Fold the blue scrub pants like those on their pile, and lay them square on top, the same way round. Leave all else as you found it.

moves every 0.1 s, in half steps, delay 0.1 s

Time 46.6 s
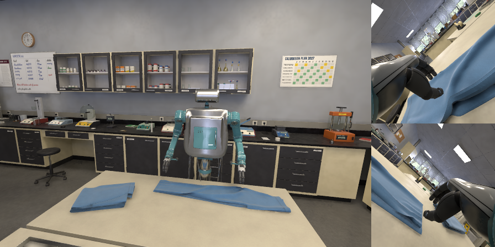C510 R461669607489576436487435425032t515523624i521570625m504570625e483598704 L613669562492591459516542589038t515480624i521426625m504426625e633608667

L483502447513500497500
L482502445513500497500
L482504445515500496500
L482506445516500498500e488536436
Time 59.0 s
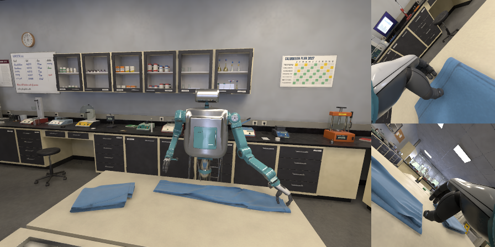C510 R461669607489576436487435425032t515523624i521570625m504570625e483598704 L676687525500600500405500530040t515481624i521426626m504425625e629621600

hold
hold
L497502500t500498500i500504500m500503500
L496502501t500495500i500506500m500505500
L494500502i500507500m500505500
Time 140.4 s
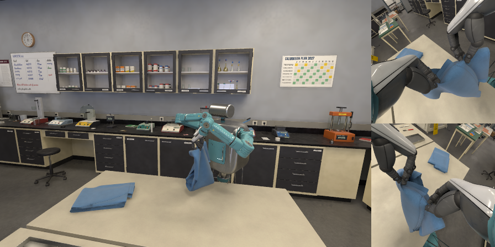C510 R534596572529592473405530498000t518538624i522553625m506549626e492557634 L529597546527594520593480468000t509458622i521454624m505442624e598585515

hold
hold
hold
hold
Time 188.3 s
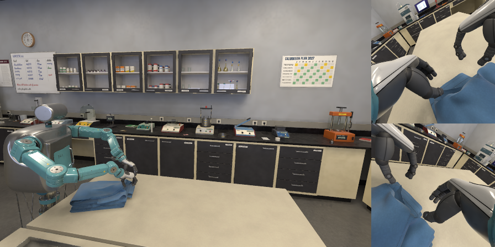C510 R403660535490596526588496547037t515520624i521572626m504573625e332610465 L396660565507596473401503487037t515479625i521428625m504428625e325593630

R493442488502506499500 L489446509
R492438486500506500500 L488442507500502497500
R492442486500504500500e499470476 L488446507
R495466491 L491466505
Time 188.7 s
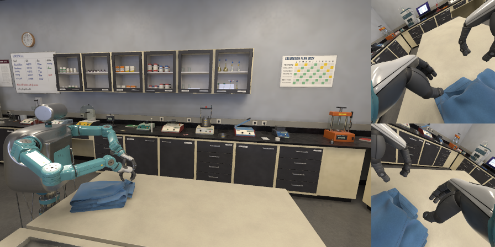C510 R402648533492596527590495543037t515520624i521572626m504573625e331605460 L394648567508596473401505487037t515479625i521428625m504428625e324587635

hold
R500500500500500500500
hold
hold
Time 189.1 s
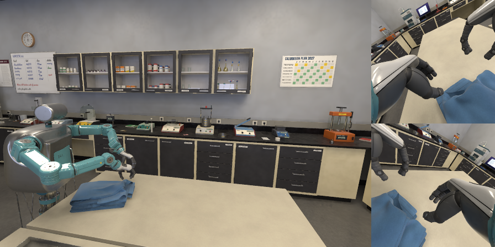C510 R402645532492596527590495543037t515520624i521572626m504573625e331603458 L393645567508596473401505487037t515479625i521428625m504428625e324585637

hold
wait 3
L499502498
hold
hold
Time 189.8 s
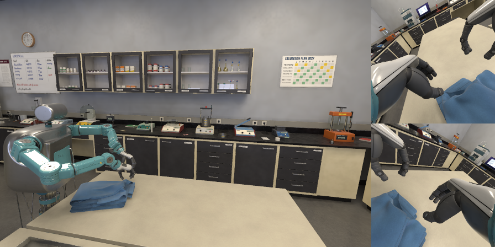C510 R402645532492596527590495543037t515520624i521572626m504573625e331603458 L393646567508596473401505487037t515479625i521428625m504428625e324585637

Rt500499500i500502500m500501500 L500500503
R495498507497494500500t500494500i500507500m500507500 L493500508503504500500t500505500i500494500m500494500
R487498513494488499500t500488500i500513500m500512500 L484500515503508500500t500507500i500492500m500492500
R481498518493486501500t500488500i500512499m500512500 L479502522503510500500e488488530
R479496522493484501500 L475502527504512502500
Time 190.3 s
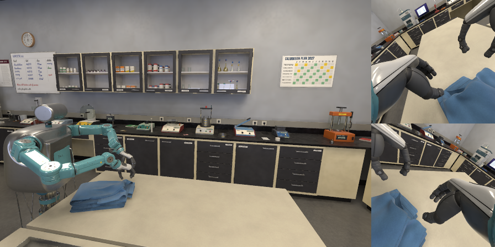C510 R400645533492596525588496547048t515516624i521578626m504579625e331603458 L391646569507596474401505490044t515483625i521423625m504423625e323584639

R477496523492480499500i500503500 L473502527506514501500
R475496523492478499500 L471502528506514501500
R474496525490478500500 L469504532506514501500
R473496527490478500500 L466504534507516502500
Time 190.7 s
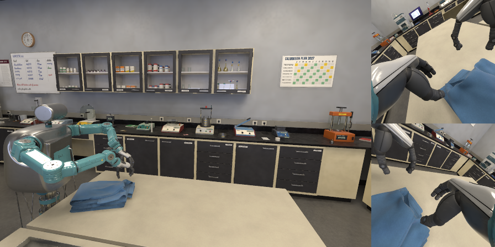C510 R395644538489598517580499560064t515508624i521586625m504586625e333601461 L385646575504597477400505501051t515486625i521420625m504420625e319582648

R471496528489476499500 L464504536507516502500
R468496528487474500500 L463502537507516502500
R466494532487474500500 L461502538507518502500e471484541
R468494533489474499500 L461504538507518502500e470484539
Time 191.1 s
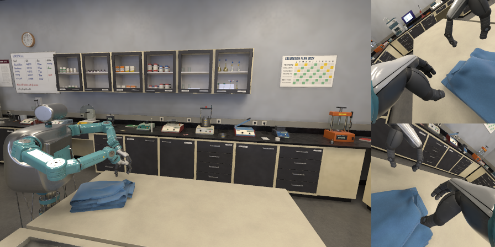C510 R388643543487599506568504573064t515507624i521586626m504586625e336600466 L377647583501598482401504513051t515486625i521420625m504420625e313580656

R466494532490472500500 L461504538507518502500e470488536
R466494532488472501500 L460506539507520502500e469488535
R465496533487472500500 L458504541507520502500
R465496533487472500500 L459504542507520502500
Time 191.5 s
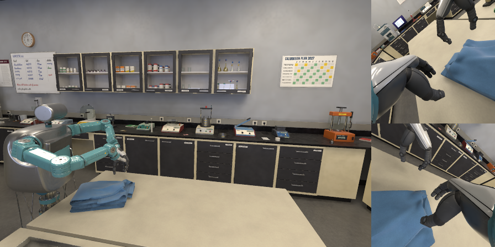C510 R381642550487599495552511585064t515507624i521586626m504586625e338598472 L368648592498599487404502527051t515486625i521420625m504420625e306577664

R465496533487472500500 L458504541507518502500
R465494533487472500500 L460504539507518502500
R465494533487472500500 L460504539508518504500
R466494532487472500500 L460504539507518502500
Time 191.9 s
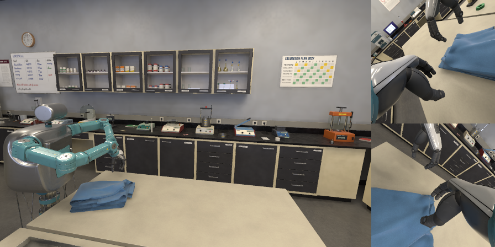C510 R374641556490598483534519592064t515507624i521586626m504586625e340596479 L360649601495600492408499540051t515486625i521420625m504420625e298576671

R468496530489474499500 L461504538507518502500
R467498529489474499500 L463504537507518502500
R468496528489476499500 L464504536507518502500e466492519
R470496526490476500500 L465504533507516502500e465492520
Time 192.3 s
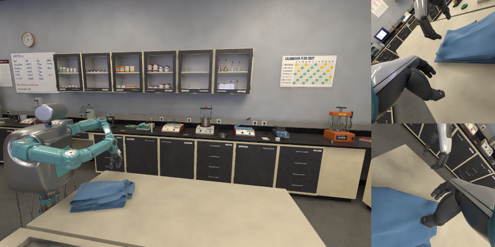C510 R368641561494597474518526595064t515507624i521586626m504586625e341594485 L352649608494600497414496550051t515486625i521420625m504420625e292575675

R470496526490478500500 L466502532507514502500
R473498524490478500500e503486536 L468504530505514503500
R476496521490480500500 L471502528504514502500e462512520
R478496520493482501500 L474504525504512502500e465516517
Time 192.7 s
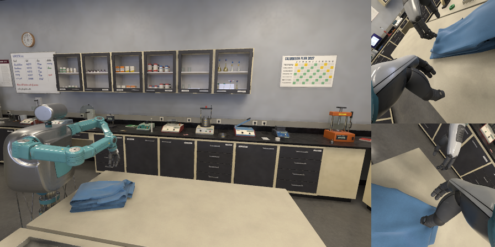C510 R362640567499594467502533594064t515507624i521586626m504586625e342592493 L345650615493600502420493559051t515486625i521420625m504420625e285575679

R479498519493484501500 L477504523506510501500
R482496516494488499500 L481500518503508500500
R489500509497492500500 L486502511503506500500
hold
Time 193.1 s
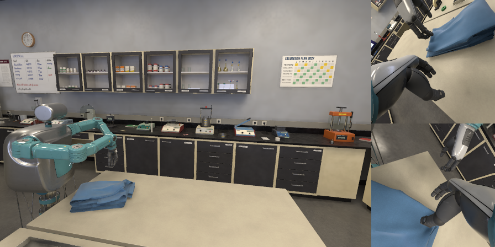C510 R358639570503592462491538592064t515507624i521586626m504586625e341590499 L340650620493600506425491565051t515486625i521420625m504420625e278577682

R500500500500500500500
hold
hold
B499502498
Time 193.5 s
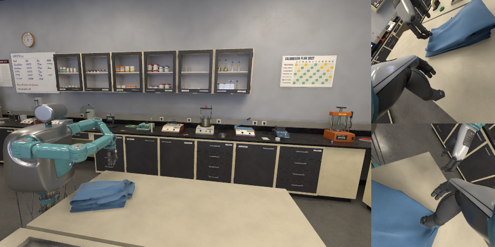C510 R357639571504592461490539592064t515507624i521586626m504586625e341590499 L340651620493600507425490566051t515486625i521420625m504420625e278577683

B495508493
B491517486
B486526479
B482534473
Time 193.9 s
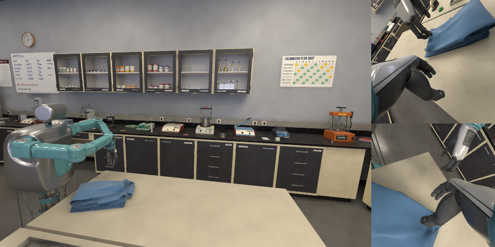C510 R355639572503592462493539592064t515507624i521586626m504586625e335590502 L338651622493599507427490568051t515486625i521420625m504420625e279577687

B478541467
B475547461
B473552457
B471556454
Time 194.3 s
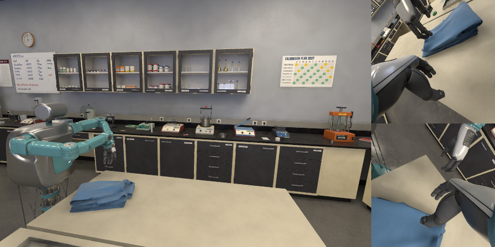C510 R346639577499592461501539592064t515507624i521586626m504586625e322590508 L334651628494600508434490574051t515486625i521420625m504420625e281577698

B470559452
B470560452
B470559452
B471557453
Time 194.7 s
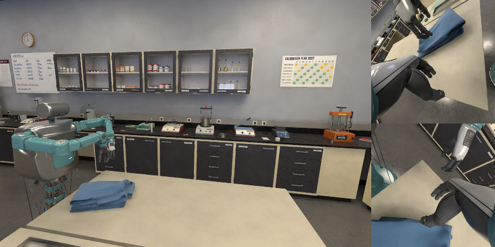C510 R332639588493592462516539591064t515507624i521586626m504586625e294590526 L329651641495600508447490584051t515486625i521420625m504420625e288577720

B473554456
B475549460
B477543464
B481537469
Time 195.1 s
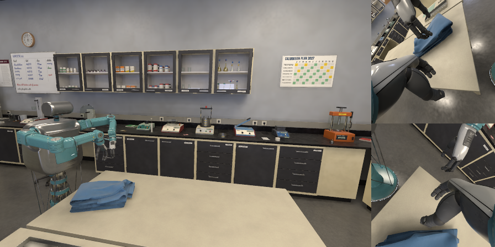C510 R322639599488592463528539588064t515507624i521586626m504586625e277590541 L326651651496600509459490591051t515486625i521420625m504420625e296577734

B485529476
B489521483
B493512490
B497505495
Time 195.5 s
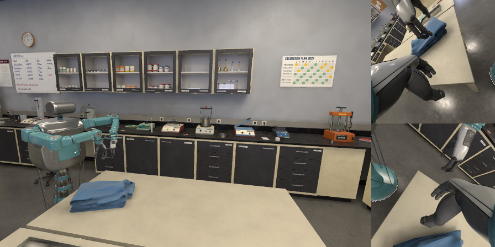C510 R318639604486592464534539586064t515507624i521586626m504586625e270590548 L326651656497600509465490593051t515486625i521420625m504420625e300577740

B499504495
B500510489
B500519482
B500527475
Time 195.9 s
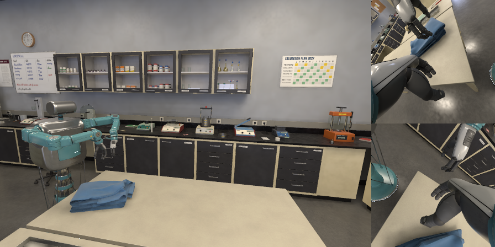C510 R318639604485592465536539585064t515507624i521586626m504586625e269590551 L327650656497600510467490594051t515486625i521420625m504420625e305577741

B500533468
B500539461
B500545456
B501550451
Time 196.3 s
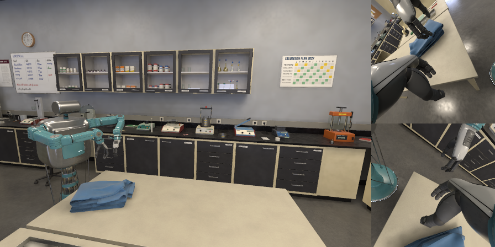C510 R320639607482592466544539581064t515507624i521586626m504586625e266590557 L333651658498600510476490597051t515486625i521420625m504420625e317577744

B501555446
B501559441
B502563437
B503566435
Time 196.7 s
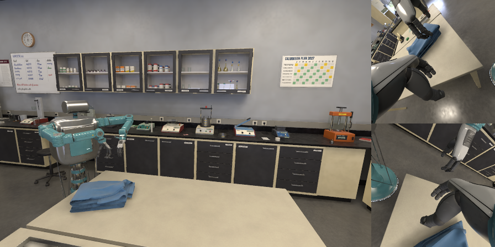C510 R323639612476592470558539572064t515507624i521586626m504586625e261590575 L346651659500600510494490599051t515486625i521420625m504420625e351577747

B503568433
B502569431
B502570430
B503571430
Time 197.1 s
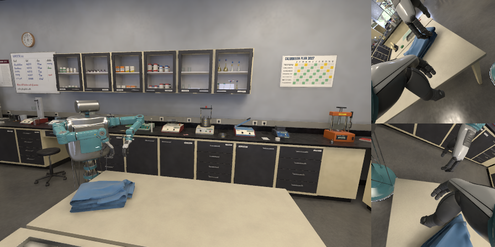C510 R328639615471592475570539560064t515507624i521586626m504586625e260590588 L359651658501600510513490599051t515486625i521420625m504420625e375577744

B503570430
B503569431
B502567433
B502564436
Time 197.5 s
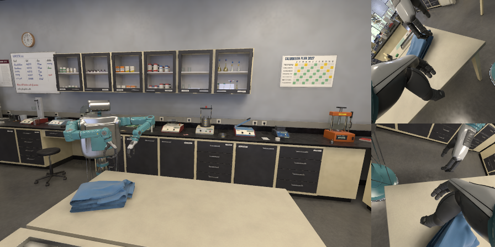C510 R335639619465592483583539541064t515507624i521586626m504586625e262590611 L375651653504600509536490593051t515486625i521420625m504420625e415577730

B502561440
B502557444
B501552448
B500547453
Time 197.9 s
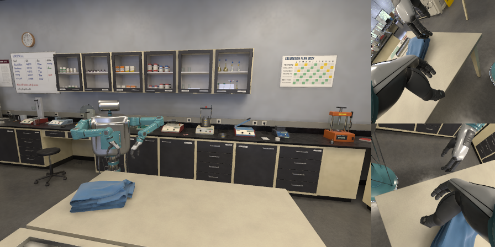C510 R340639620463592489588539527064t515507624i521586626m504586625e266590622 L385651647505600508550490586051t515486625i521420625m504420625e434577719

R497500500 B500542458
B500536464
B500529471
B500522478
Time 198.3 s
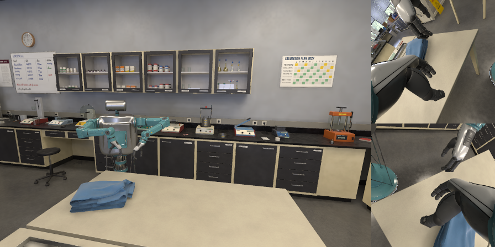C510 R344639621462592494591539514064t515507624i521586626m504586625e272590634 L393651641506600508562490578051t515486625i521420625m504420625e453577705

B500516484
B500509491
hold
hold
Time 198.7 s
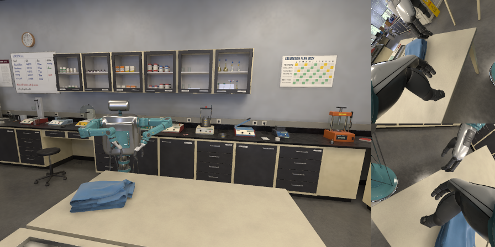C510 R345639621461592496592539511064t515507624i521586626m504586625e273590636 L395651639506600507565490575051t515486625i521420625m504420625e456577701

hold
hold
hold
B501501499
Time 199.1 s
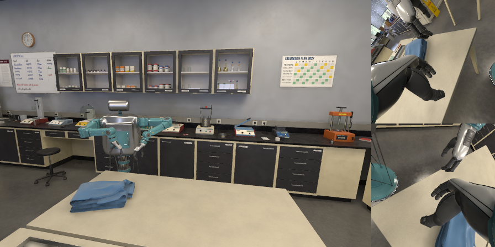C510 R345639621461592496592539511064t515507624i521586626m504586625e273590636 L395651639507600507565490575051t515486625i521420625m504420625e456577701

B505506496
B512514492
B518523488
B524530485
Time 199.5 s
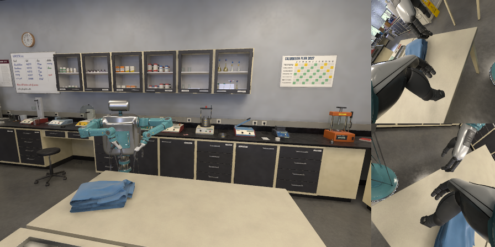C510 R347639618462592496592539509064t515507624i521586626m504586625e277590633 L397650635507600507567490574051t515486625i521420625m504420625e461577694

B530536481
B534541478
B537545475
B540548474
